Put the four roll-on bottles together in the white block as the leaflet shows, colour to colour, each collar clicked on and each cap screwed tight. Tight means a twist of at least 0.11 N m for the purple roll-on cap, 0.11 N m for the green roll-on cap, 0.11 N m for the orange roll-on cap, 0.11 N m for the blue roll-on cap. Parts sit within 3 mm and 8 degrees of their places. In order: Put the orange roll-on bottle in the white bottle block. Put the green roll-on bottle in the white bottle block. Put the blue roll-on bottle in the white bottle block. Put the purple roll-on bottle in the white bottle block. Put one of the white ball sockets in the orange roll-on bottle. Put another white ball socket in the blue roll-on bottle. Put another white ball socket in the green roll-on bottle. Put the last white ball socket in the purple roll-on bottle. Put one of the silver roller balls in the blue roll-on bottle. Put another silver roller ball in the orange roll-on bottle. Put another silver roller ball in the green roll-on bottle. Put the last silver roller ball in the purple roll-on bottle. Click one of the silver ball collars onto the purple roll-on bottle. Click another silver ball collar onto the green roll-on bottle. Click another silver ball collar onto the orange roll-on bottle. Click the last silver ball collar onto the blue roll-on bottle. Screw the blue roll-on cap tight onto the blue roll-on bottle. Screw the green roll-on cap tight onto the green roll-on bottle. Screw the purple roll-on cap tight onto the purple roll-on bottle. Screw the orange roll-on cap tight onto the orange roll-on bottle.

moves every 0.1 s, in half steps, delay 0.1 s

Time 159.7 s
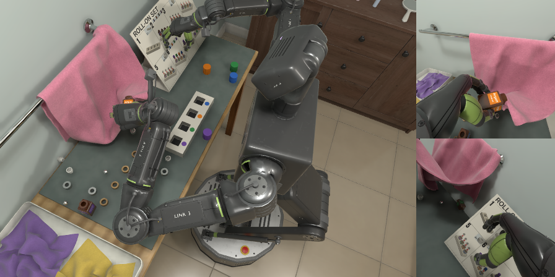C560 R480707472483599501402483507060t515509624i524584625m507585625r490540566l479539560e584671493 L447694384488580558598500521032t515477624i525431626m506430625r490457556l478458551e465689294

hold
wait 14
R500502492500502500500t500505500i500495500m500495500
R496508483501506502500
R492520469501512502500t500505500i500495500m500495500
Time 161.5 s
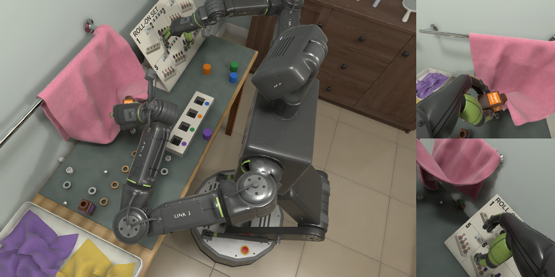C560 R479707471483599501402483508059t515510624i524583625m507584625r490540566l479539560e584671493 L447694384488580558598500521032t515477624i525431626m506430625r490457556l478458551e465689294

R488528460501516502500t500501500i500499500m500499500
R484534448501520502500t500509499i499496500m500496499r500500499l500501499
R482538442501522502500t500502500i500498500m500498500r499500500l500501500
R481538437503522505500t500511499i499494500m499494499r500500499l500500499e420508506
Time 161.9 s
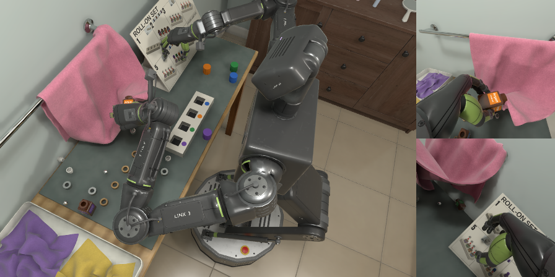C560 R477713463482598504404481519049t515515624i524579625m507579625r490540566l479539560e576672495 L447694384488580558598500521032t515477624i525431626m506430625r490457556l478458551e465689294

R481538437503524505500t500498500i500500501m500500501r500500501l500500501 Lt505466488i497519494
R483538438501524504500i500501500
R485540440501524504500
R483538440503524505500t500497501
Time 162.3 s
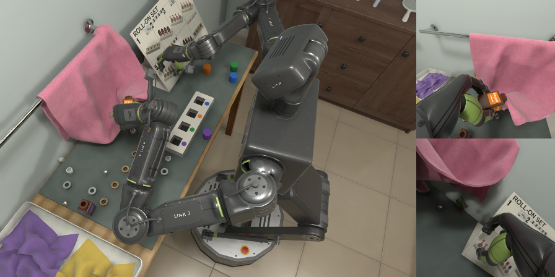C560 R472722451480598508409478535042t515519624i523576626m506577625r490540566l479539560e557675494 L447694384488580558598500521032t515478624i524431626m506430625r490457556l478458551e465689293

R478538441503524505500r500500499
R469538446503522505500
R460536456504518507500
R446526476508512510500
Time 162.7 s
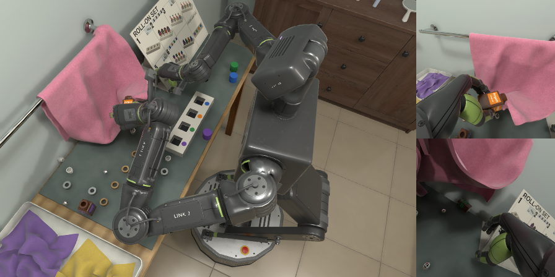C560 R467731439478597514417474550046t515516625i524577625m507577626r490540566l479539560e535684487 L447694384488580558598500521032t516478624i524431626m505430625r490457556l478458551e465689294

R436516492510508511500e446512467
R432510501509506513500e450488470
R429508502509504513500e446466469
R429508502509504513500e445458465
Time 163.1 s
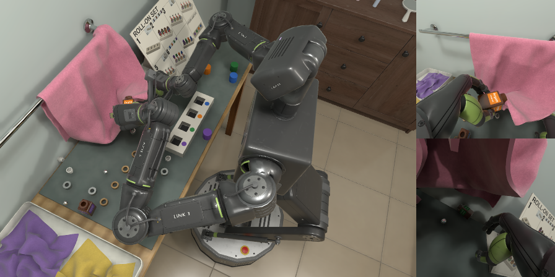C560 R453736436472594521424465554046t515516625i524577625m507577626r490540566l479539560e522687479 L447695384488580558598500521032t516478624i524431626m505430625r490457556l478458551e465689294

R429510502509504513500e447462459
R431508505509504513500e449468456
R433510505509504513500e452476454
R441510505507504512500e460486456
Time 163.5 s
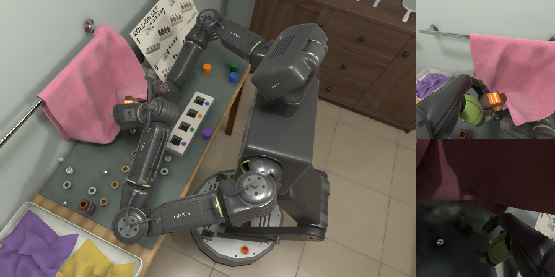C560 R437738437464589528429454553046t515516625i524577625m507577626r490540566l479539560e510678471 L447694384488580558598500521032t516478624i524431626m505430625r490457556l478458551e465688293

R450506503508504510500e467492460
R466502504506502508500
R481502501e488498484
Le501496498
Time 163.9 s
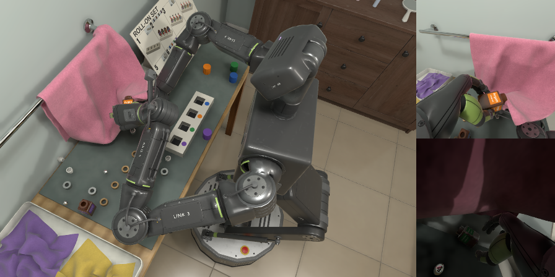C560 R425740439458584534434446552046t515516625i524577625m507577626r490540566l479539560e503676463 L447695384488580558598500521032t516478624i524431626m505430625r490457556l478458551e465689294

R501496498499500502500
hold
R502502501
hold
